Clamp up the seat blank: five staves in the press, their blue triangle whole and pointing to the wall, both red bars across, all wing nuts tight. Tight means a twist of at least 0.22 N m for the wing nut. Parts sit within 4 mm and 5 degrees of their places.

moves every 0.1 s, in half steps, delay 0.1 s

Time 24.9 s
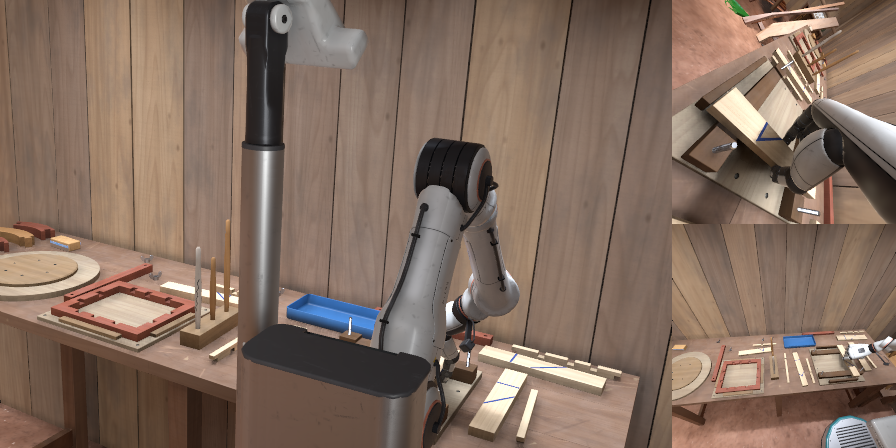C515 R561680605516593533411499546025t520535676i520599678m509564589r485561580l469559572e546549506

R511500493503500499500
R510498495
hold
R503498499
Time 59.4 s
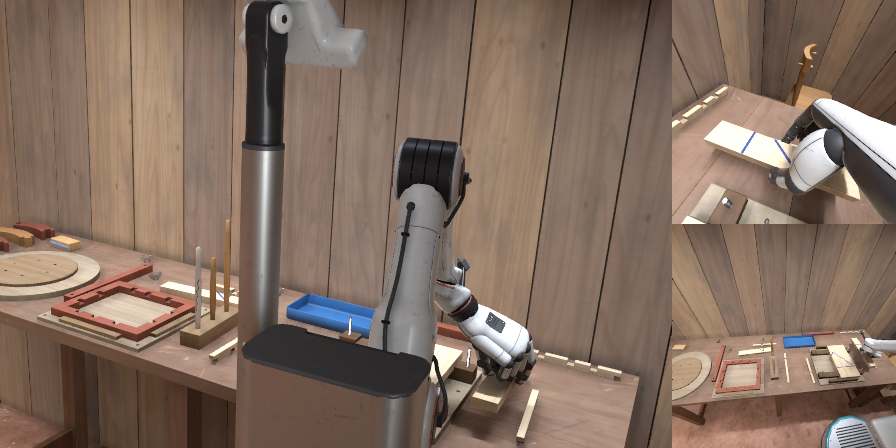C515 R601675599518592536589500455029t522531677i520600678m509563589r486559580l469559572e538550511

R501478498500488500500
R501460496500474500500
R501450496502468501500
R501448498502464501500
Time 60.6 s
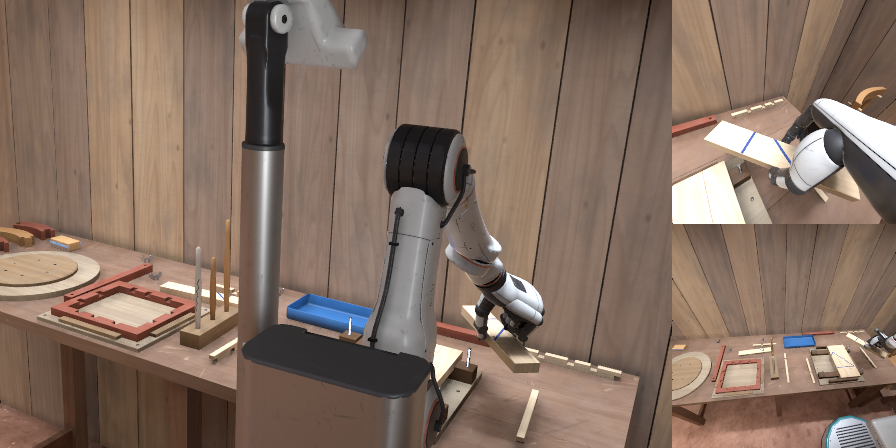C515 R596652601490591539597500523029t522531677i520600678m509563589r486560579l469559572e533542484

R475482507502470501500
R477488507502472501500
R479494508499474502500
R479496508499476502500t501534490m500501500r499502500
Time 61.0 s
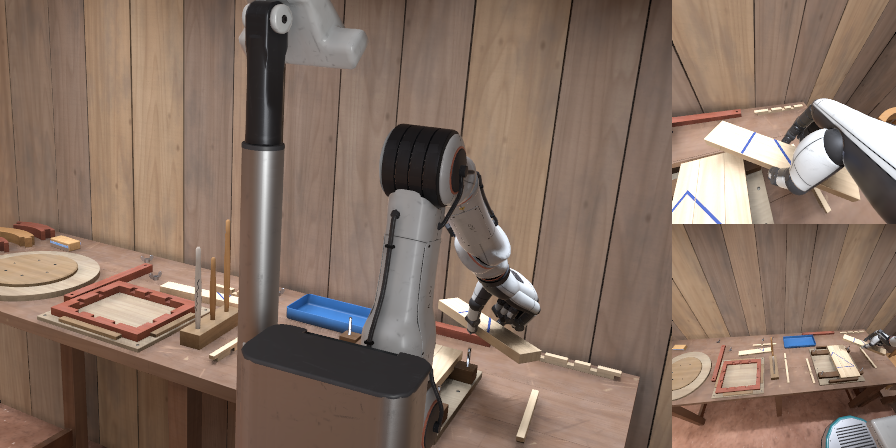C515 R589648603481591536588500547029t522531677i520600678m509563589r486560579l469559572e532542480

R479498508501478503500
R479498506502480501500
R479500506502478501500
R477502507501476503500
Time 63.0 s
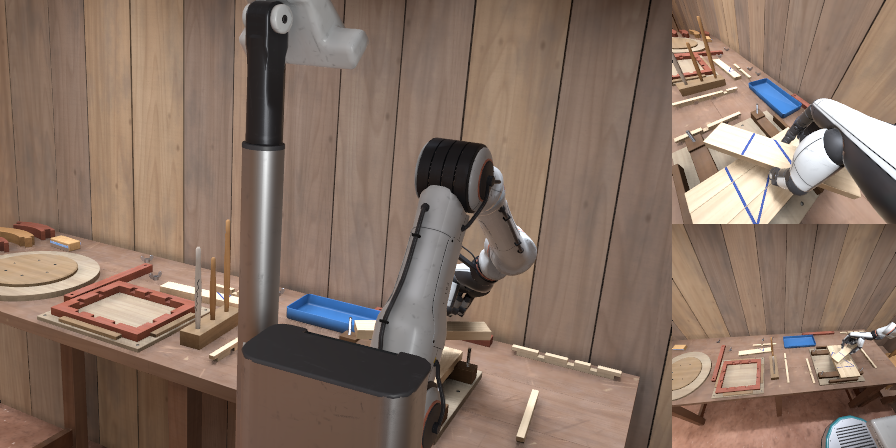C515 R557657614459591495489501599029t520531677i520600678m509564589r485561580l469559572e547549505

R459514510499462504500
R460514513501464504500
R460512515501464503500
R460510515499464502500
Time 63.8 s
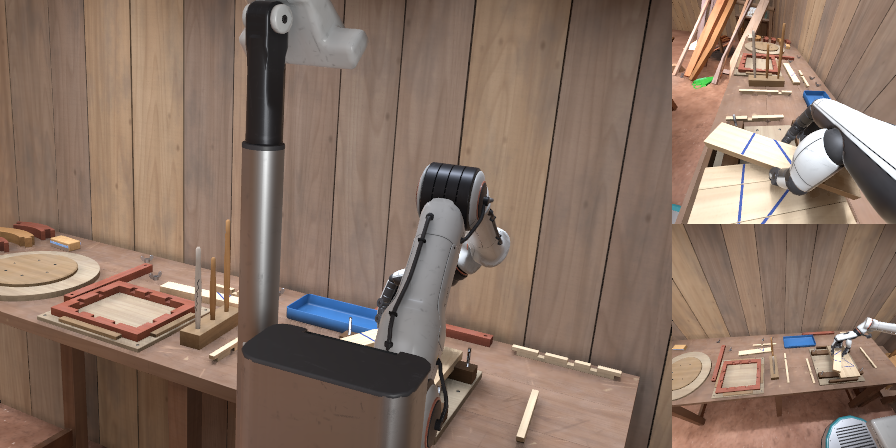C515 R539663620468590472436501577029t520531677i520600678m509564589r485561580l469559572e550562526

R456514514499464502500
R454516513499464502500
R453518515499464502500
R456524514499468502500
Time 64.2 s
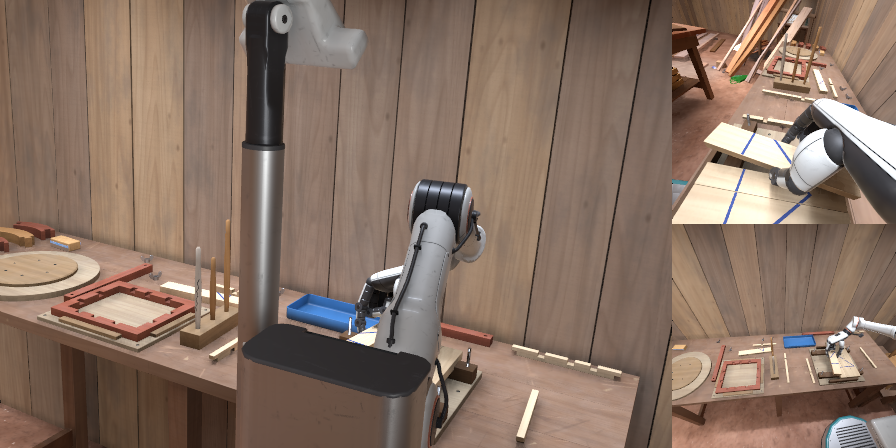C515 R530667623476590464417501556029t520531677i520600678m509564589r485561580l469559572e548571537

R464532510499480502500
R474532504500492500500
R489516501500498500500
hold
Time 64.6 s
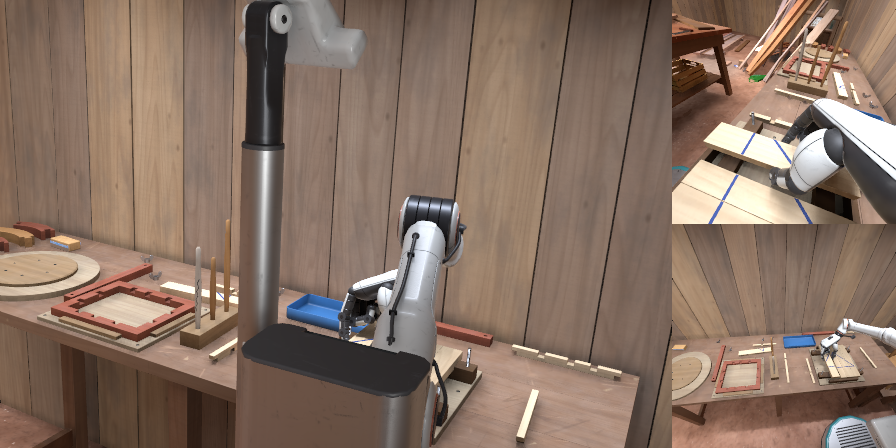C515 R522674625482590460410501544029t520531677i520600678m509564589r485561580l469559572e545580545

hold
hold
hold
R501508498499502502500
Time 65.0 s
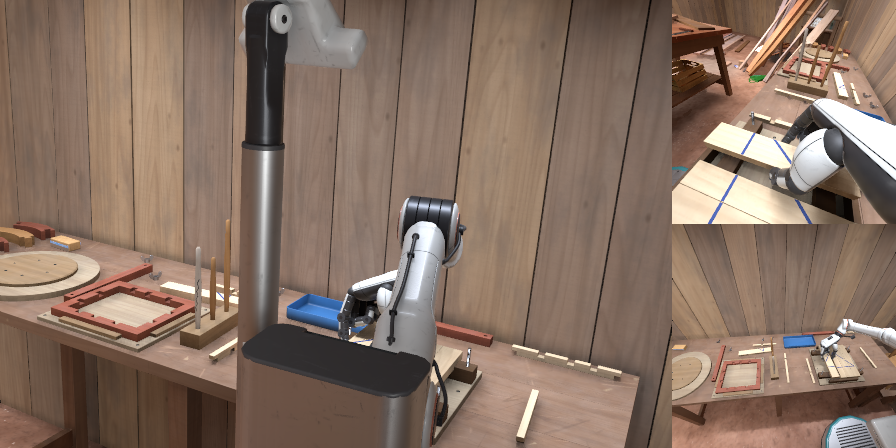C515 R522674625481590460410501544029t520531677i520600678m509564589r485561580l469559572e545581545

R503518499497504503500
R502522501497502503500
R503516503
R503510503
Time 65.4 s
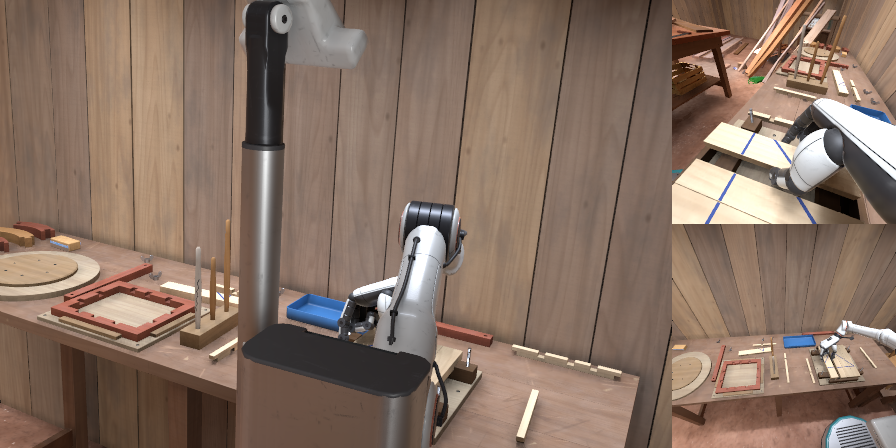C515 R523679625479589459411500545029t520531677i520600678m509564589r485561580l469559572e546584547

R505502506
R503500503505500497500
R501504498508500496500
R501502496
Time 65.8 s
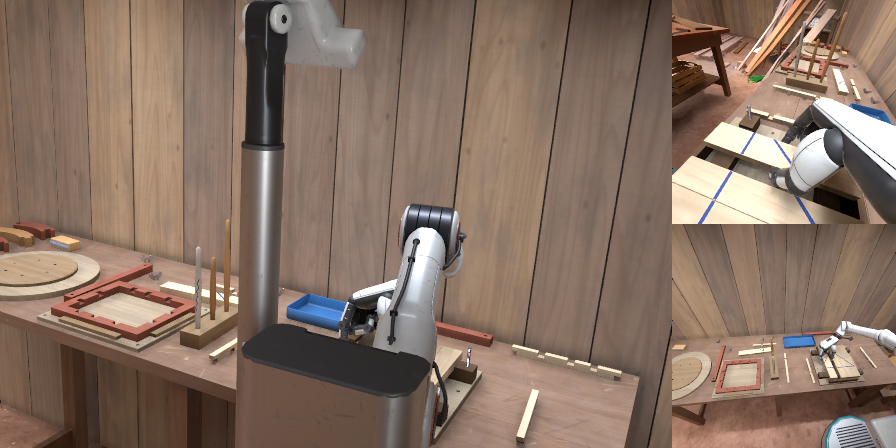C515 R523680626480590460411500545030t521531677i520600678m509564589r485561580l469559572e546585548

hold
R503496499
hold
Rt502526494i504476494
R497498501t501509499i502492499
R495496503t500499500i500501500
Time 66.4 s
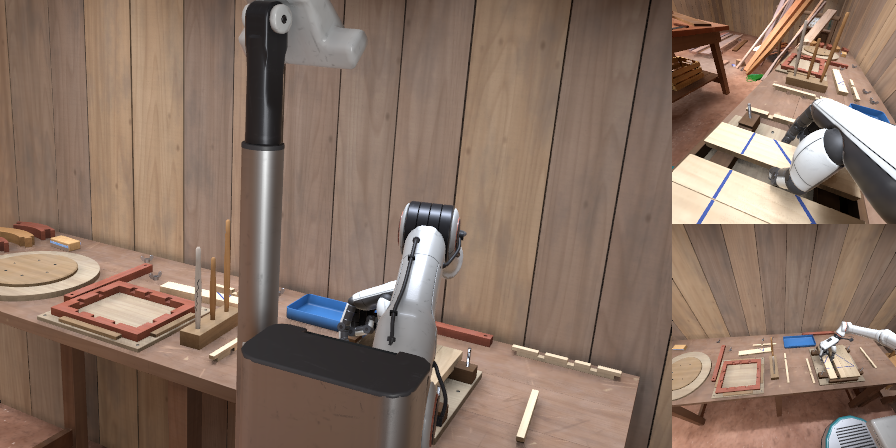C515 R523680626481590461411500545030t521531677i520600678m509564589r485561580l469559572e546583547

R496496501t499499500
R498496499t499499500i499502500
R497494501497500491500t499499500i499502500
R493490502491500481500t500496500i500506500m500499502r500499502l500499502
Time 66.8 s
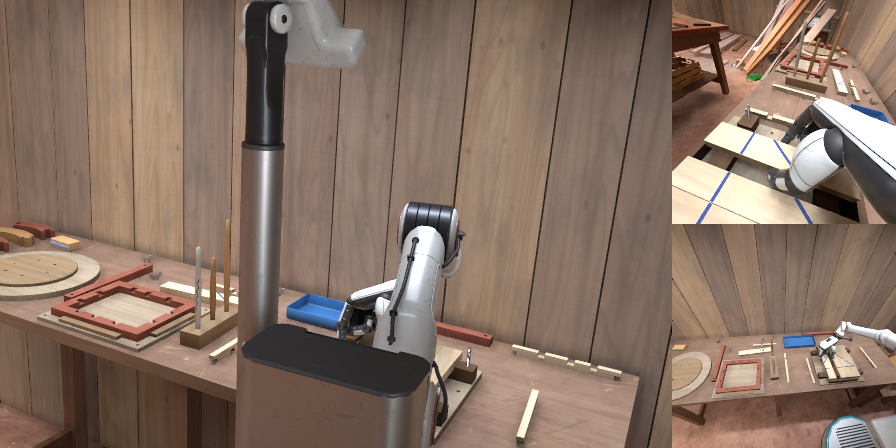C515 R522680627481590462411500545034t521528677i520602678m509564589r485561580l469559572e545584547

R491486501487500475500t500493499i501508500m500499508r500500505
R493484502486500472500t500493499r500499506l501497507
R503488497490500478500t500497500m499500509r501495507l501498505
R516492490495500488500t500501500m499499508r500497508l502497505
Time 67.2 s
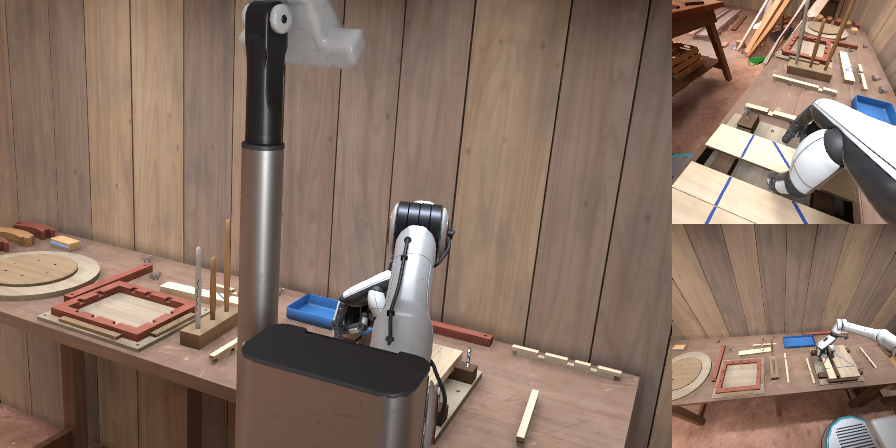C515 R521678627498588453413522545045t521521676i521610678m509563596r486560585l469557577e540584549

R530494484497500495500m500499507l501499506
R535496482m500499505r500501504
R536498480i500498500r500500503l500501504
R531500480
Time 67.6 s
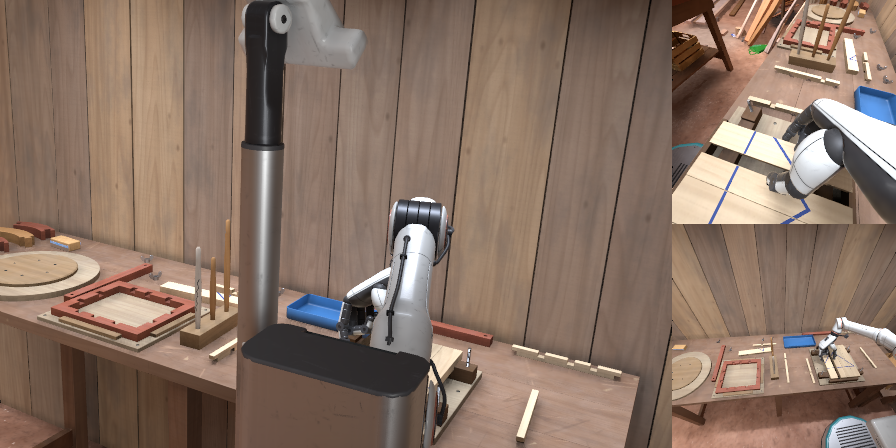C515 R527677625501587451414526544043t521522676i521612678m509562604r486558592l470555583e541583548

R519498485
Ri500497500
hold
hold
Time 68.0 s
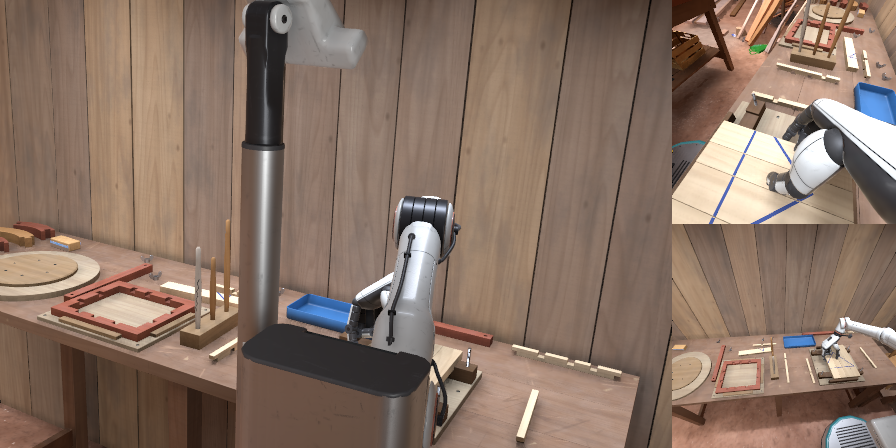C515 R531677622501587451414525544044t521522676i521612678m509562605r486557594l470556585e543581546

Ri501495499
R501492498t500504500i501498499
R498472499t500505500i500499500
R497448501t500501500i500499500
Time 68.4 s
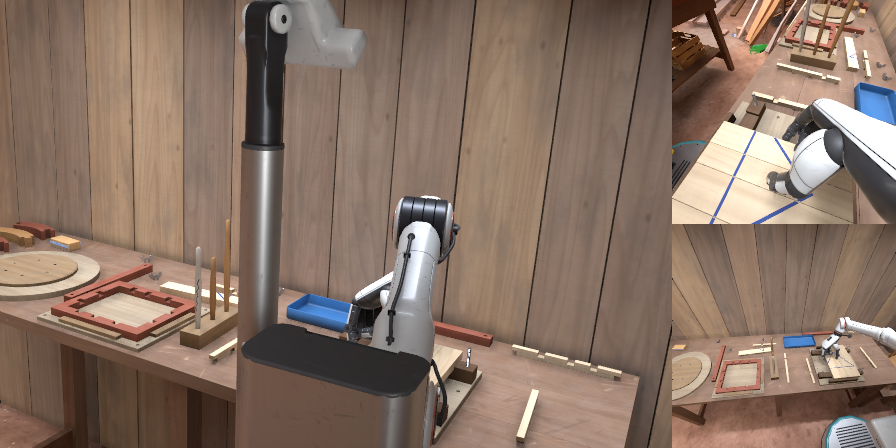C515 R531675622501587451414526544040t521525677i521612678m509562605r486557594l470556585e543580546

R505436504t501508499i501490499m500500498r500500498l501500498
R518442510501502498500t501520497i502478497m500499495r500500496l501500496
R541460523503512490500t500501500i500499500m500500501r500500501l500500501
R559478533506522481500t500499501i500501501m500500502r500500502l500500502
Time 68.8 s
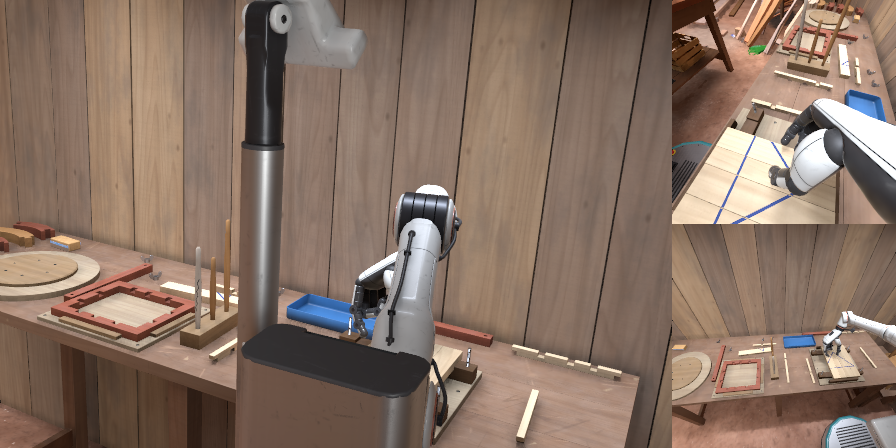C515 R533664625502588452415527546020t522538675i523597676m509561602r486557591l470556582e543579545

R563492534507526477500t499489502i498508502
R563494534510528476500i499502501
R559496531512526476500
R558498530512526476500t500499500
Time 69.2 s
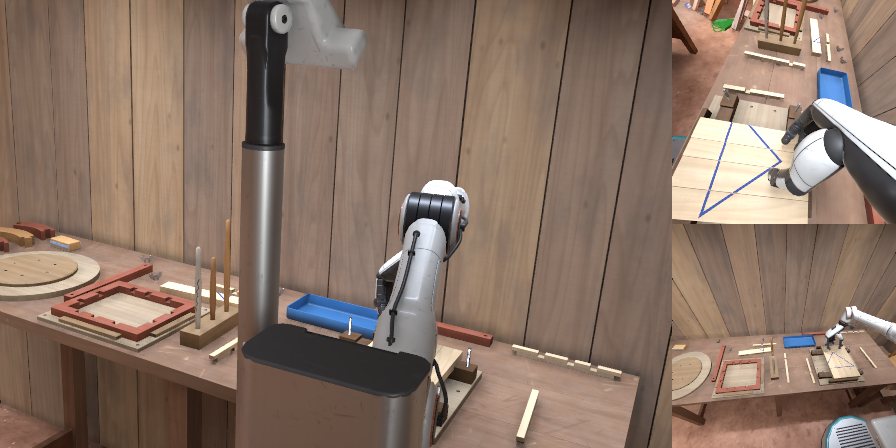C515 R549662634508590457434537565034t521528677i521605678m509561605r486557594l470556585e546578543

R558500530512528476500
R559498533513528477500
R561498532516528476500
R563498532515526478500
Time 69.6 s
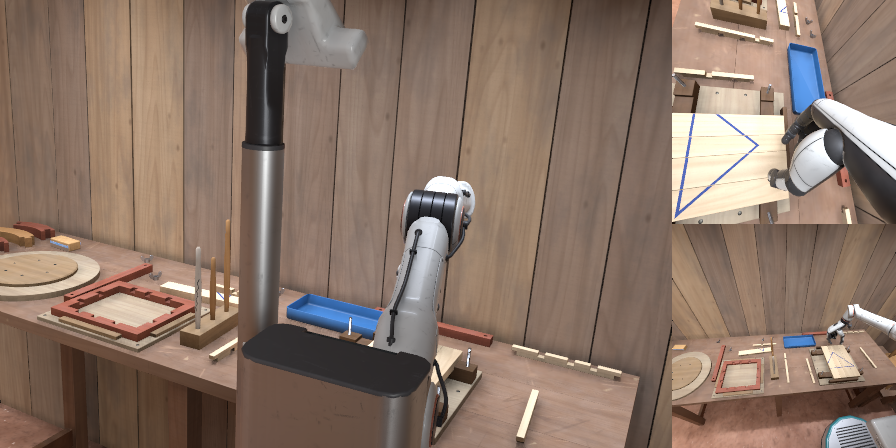C515 R560662641513591461453540579034t521528677i521605678m509561605r486557594l470556585e546577543

R559498531514522481500
R550500528513518485500
R527500515507510490500
R508498502
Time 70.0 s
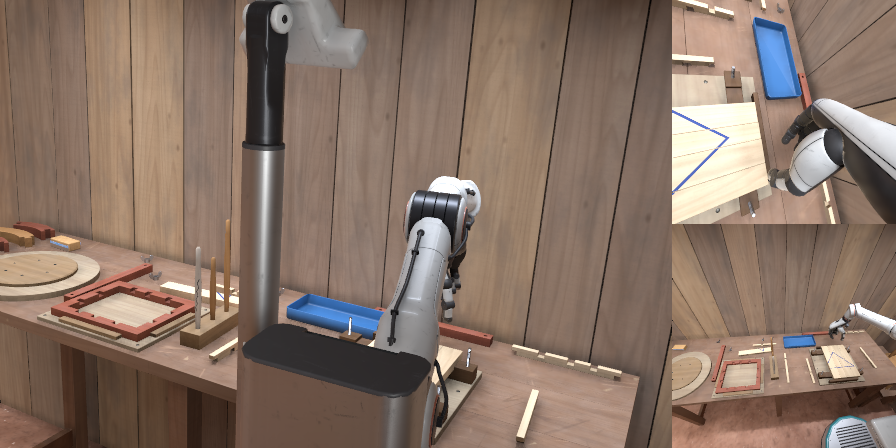C515 R572662648518592466472538588034t521528677i521605678m509561605r486557594l470556585e547577542

hold
hold
hold
B500503500
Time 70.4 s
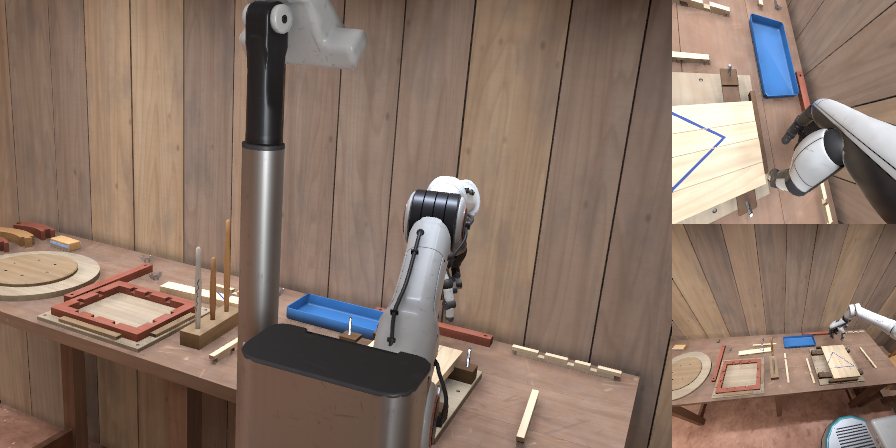C515 R572662648519592467472538588034t521528677i521605678m509561605r486557594l470556585e547577542

B500508500
B501514500
B501520500
B502525500
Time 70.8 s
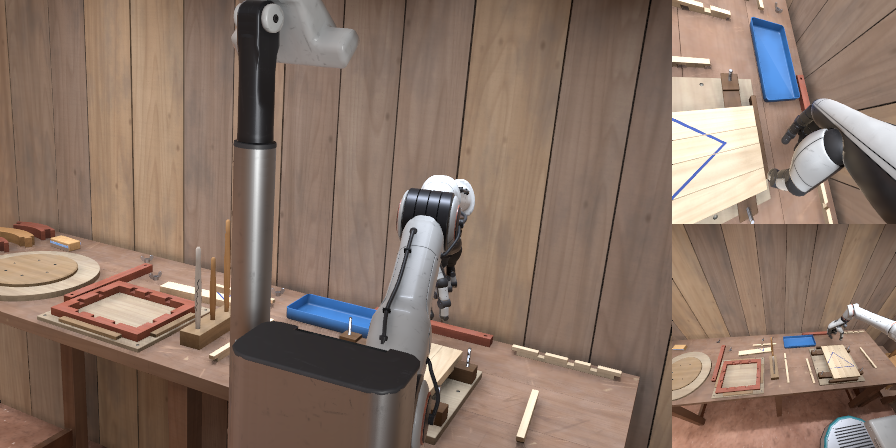C515 R568662650519592467472538588034t521528677i521605678m509561605r486557594l470556585e544577544

B502530500
B502536499
B502541499
B502545500
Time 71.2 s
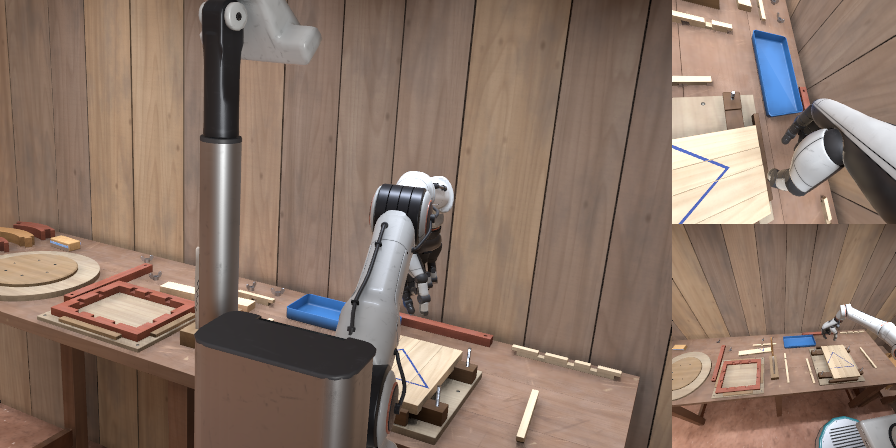C515 R554662658519592467472538588034t521528677i521605678m509561605r486557594l470556585e529577552

B503548500
B503553500
B503557500
B503561499
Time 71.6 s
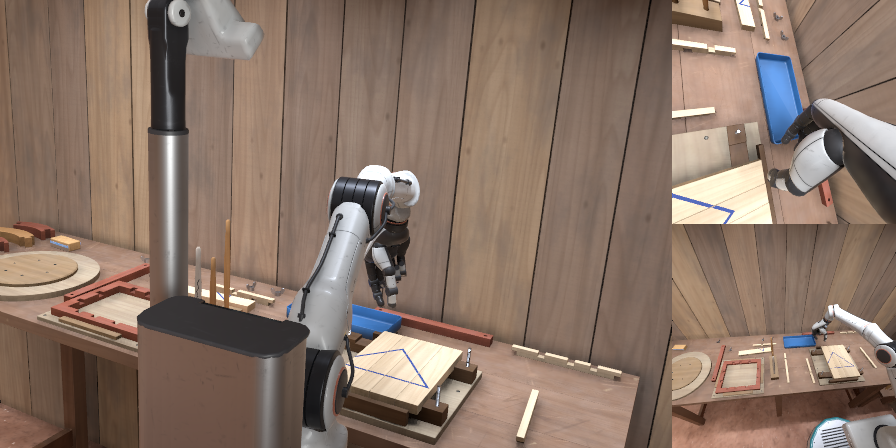C515 R536663667519592467472538588034t521528677i521605678m509561605r486557594l470556585e514577559

B504563499
B504565500
B503568500
B503571499
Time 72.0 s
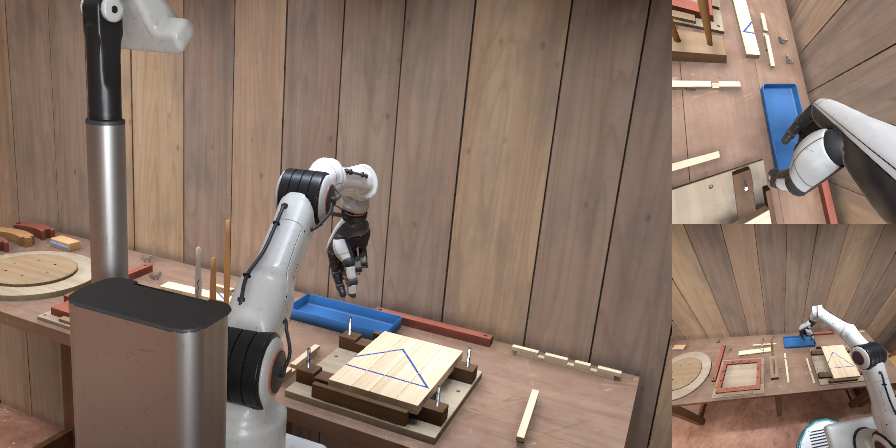C515 R511662679519592467472538588034t521528677i521605678m509561605r486557594l470556585e489577572

B504571499
B504573500
B504572500
B504574499
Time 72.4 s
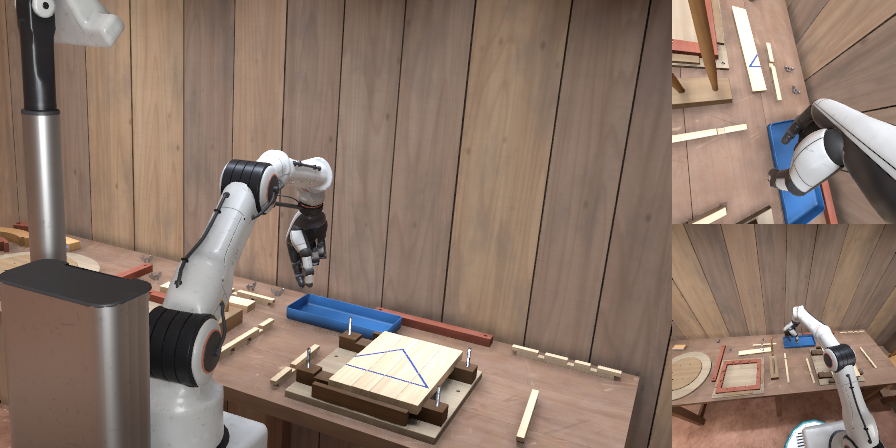C515 R483663694519592467473538588034t521528677i521605678m509561605r486557594l470556585e461577586

B504574499
B504572500
B504572500
B504569500
